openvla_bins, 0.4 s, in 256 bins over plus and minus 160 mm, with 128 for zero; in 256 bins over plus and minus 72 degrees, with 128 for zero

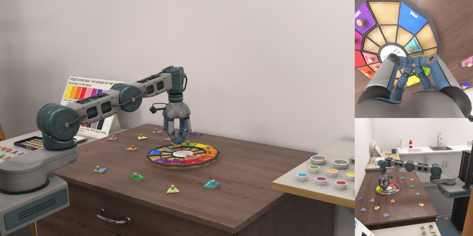R 1 87 2104, 5 97 24, 46 -24 86, 7, tips 0 -13 157, 12 0 157, 0 13 157, -14 0 157. Base. Camera 1508, -5 -97 -25

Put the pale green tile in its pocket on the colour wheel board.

128 137 131 128 128 128 0 128 128 128 128 128 128 128 128 128 128 128 128 128 128 128
